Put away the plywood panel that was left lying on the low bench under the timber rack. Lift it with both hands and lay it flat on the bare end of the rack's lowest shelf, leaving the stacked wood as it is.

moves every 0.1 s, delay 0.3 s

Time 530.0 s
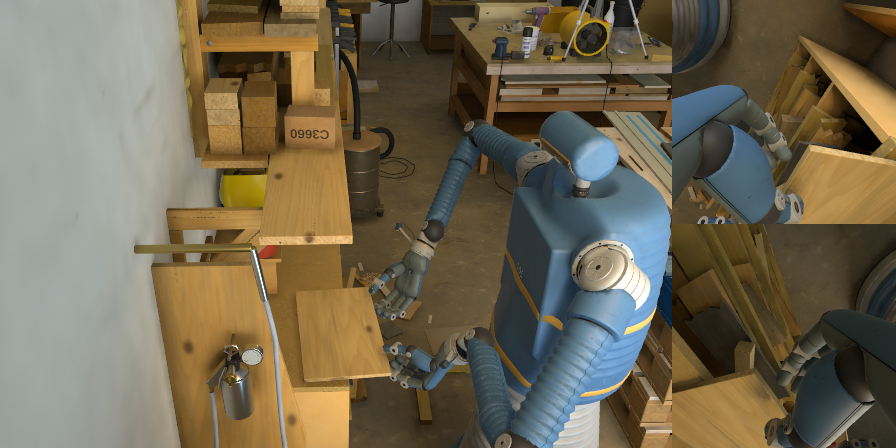C530 R529835704425508435510599501051t526536698i537613700m507613700r478614694e630729810 L537836628418507556490400499051t527464698i537388700m507387699r478386694e599781490

R487499499i500501500 L486499497499501504500t500493499i500505499m500503500
L494499497t500504501i500497501m500500501
Ri500501500m500501500
hold
Li500499500
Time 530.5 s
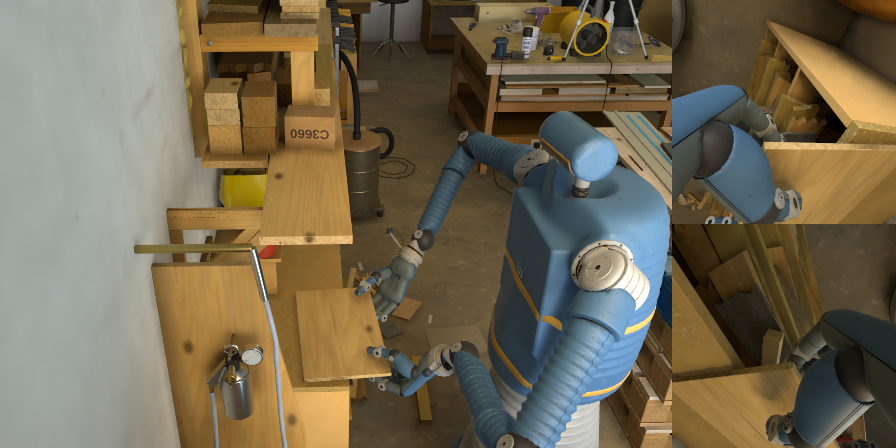C530 R520835703424500435500600500047t526539698i537611700m507611699r478613694e627736808 L527836626419500559500400500041t527457697i537392699m507389699r478387694e599780489

hold
Lt500501500
R501499499
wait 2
Rt500506500i500496500m500495500r500495500 Lt500495500i500506500m500505500r500505500
hold
Ri500496500m500495500r500495500 L501498500i500506500m500506500r500505500
Rt500505500i500496500m500495500r500495500 Lt500496500i500506500m500506500r500505500
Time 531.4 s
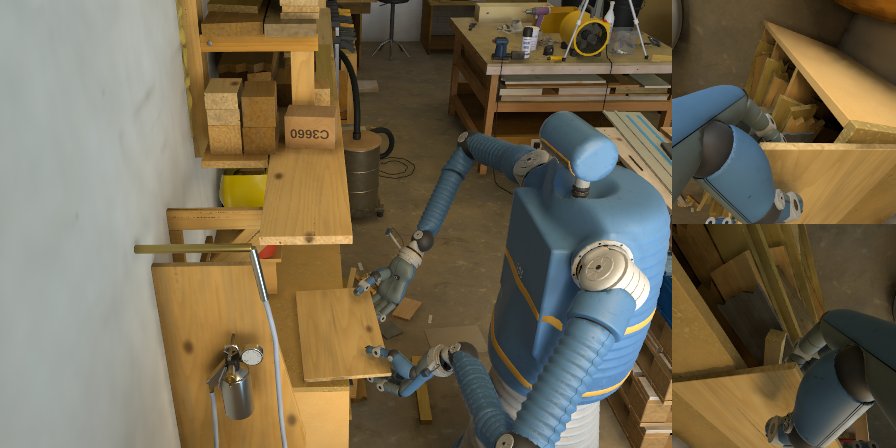C530 R519836703424500435500600500048t526538698i537612700m507612699r478613694e627736808 L527836626419500559500400500047t527462698i537389700m507389700r478387694e599780489

Rt500504500i500496500m500495500r500495500 Li500506500m500506500r500505500
Rt500504500i500496500m500495500r500495500 Lt500496500i500507500m500506500r500505500
Rt500504500i500496500m500495500r500495500 Lt500496500i500507500m500506500r500505500
Rt500504500i500496500m500495500r500495500 Lt499496500i500507500m500506500r500505500
Rt500505500i500496500m500495500r500495500 Lt499496500i500507500m500506500r500505500
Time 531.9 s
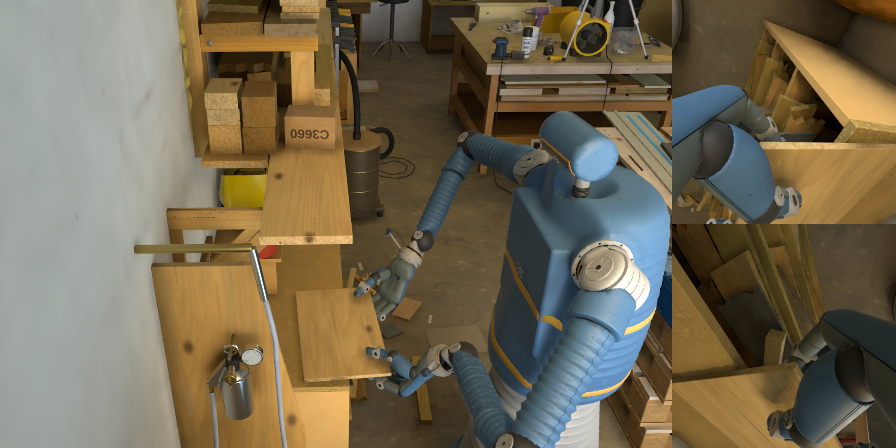C530 R519836703424500435500600500031t526547698i537605700m507603699r478604694e627736808 L527836626419500559500400500030t527455698i537399700m507399700r478396694e599780489

Rt500505500i500496500m500495500r500495500 Lt500496500i500507499m500506499r500505500
Rt500505500i500495500m500495500r500495500 Lt500495500i500507499m500506499r500505500
Rt500505500i500495500m500495500r500495500 Lt500495500i500502499m500505500r500505500
Rt500505500i500495500m500495500r500495500 Lt500495500m500499500r500505500
Rt500505500i500495500m500500499r500495500 Lt500495500r500505500
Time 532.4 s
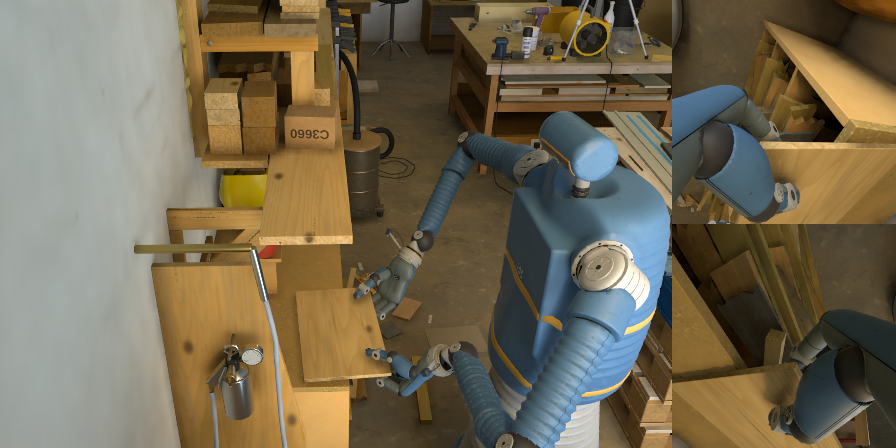C530 R519836703424500435500600500015t527555698i537598700m507594700r478595694e627736808 L527836626419500559500400500013t527448698i537410700m507409699r478405694e599780489

R500498499t500500499i500495500m500501499r500500499 Lt500495499i500505499m500503499r500508500
R500498499i500498500r500501499 Lt501484494i499513496m500509497r500503499
Rt501514496i500494498m500495499r500497499 Lt503472489i499519493m500510496r501506498
Rt502527492i500488495m500492498r501498499 Lt503468488i499519493m500509496r501506497
Rt503535487i499483493m501489496r501496499 Li499519492m501509496r501505498
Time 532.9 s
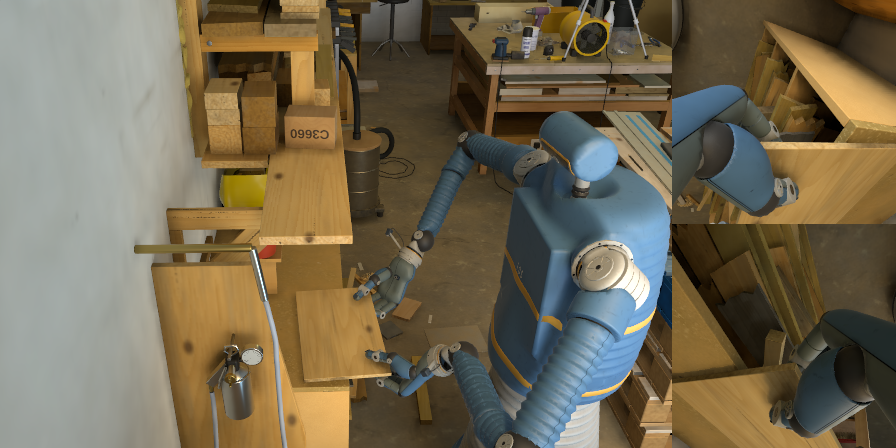C530 R519836703424500435500600500010t527557698i537592700m507593699r478592694e627736808 L527836626419500559500400500009t527444698i537410700m507410700r478411695e599780489

Rr501496498
R501499500500500500500t503532488
Ri500482493
R501498499 L501497499
hold
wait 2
